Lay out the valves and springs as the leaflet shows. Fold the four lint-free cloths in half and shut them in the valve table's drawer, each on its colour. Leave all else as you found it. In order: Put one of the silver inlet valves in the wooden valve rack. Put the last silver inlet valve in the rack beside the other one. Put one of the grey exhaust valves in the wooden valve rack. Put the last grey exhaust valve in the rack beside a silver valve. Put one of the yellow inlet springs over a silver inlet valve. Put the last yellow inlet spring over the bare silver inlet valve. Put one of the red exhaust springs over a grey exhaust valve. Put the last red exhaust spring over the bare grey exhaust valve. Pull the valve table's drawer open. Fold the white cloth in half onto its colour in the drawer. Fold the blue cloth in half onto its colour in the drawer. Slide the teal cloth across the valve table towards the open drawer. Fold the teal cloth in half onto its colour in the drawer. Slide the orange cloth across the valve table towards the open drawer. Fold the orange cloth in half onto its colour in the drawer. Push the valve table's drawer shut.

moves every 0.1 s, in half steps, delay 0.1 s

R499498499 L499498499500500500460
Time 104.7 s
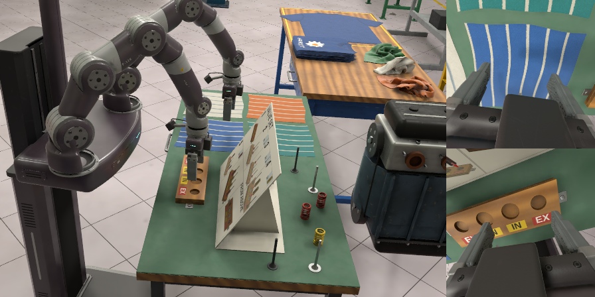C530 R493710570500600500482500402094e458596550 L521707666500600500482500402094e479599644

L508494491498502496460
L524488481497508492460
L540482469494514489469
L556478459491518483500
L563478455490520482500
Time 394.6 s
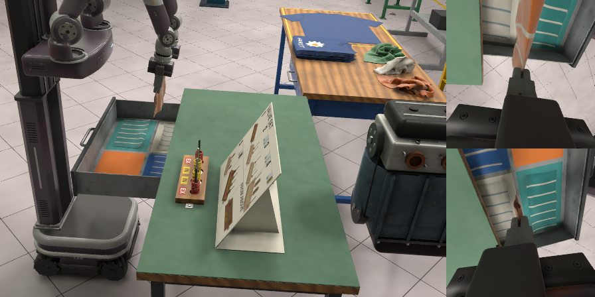C530 R447699692483599501401483504002e428581683 L449699743483599501402483504002e435578749

R499498499 B482438500
B482436500
B482435500
B482436500
B482438500
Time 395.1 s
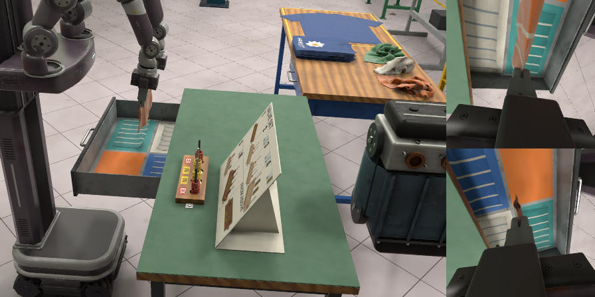C530 R435699654483599501401483504002e415581643 L437699705483599501402483504002e421578709

B484442500
B486448500
B487455500
B489463500
B492472500
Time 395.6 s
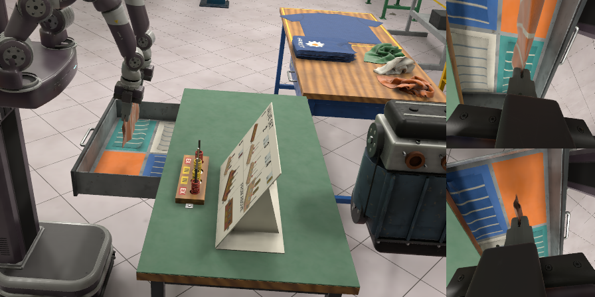C530 R427699629483599501401483504002e407581620 L429699680483599501402483504002e414578686

B495481500
B497491500
hold
hold
hold
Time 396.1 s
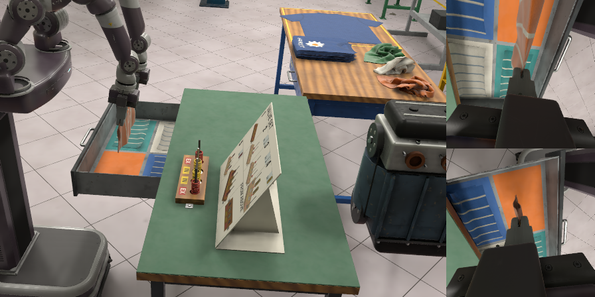C530 R425699623483599501401483504002e404581611 L427699673483599501402483504002e411578677

hold
hold
hold
hold
hold
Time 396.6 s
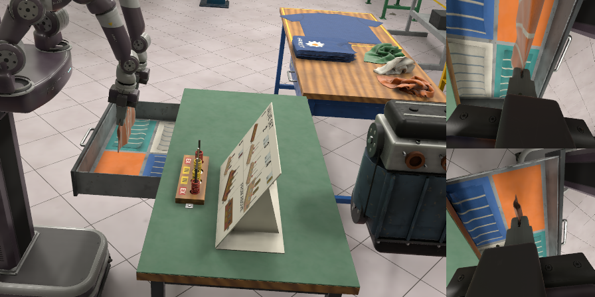C530 R425699623483599501401483504002e404581611 L427699674483599501402483504002e411578677

R486506497500500503500 L486506497500500503500
R469516495500500508500 L472514495500500508500
R456526494502500513500 L459522494500500511500
R450534494502500516500 L450528494500500514500
R448538494502500516500 L446534493500500514500
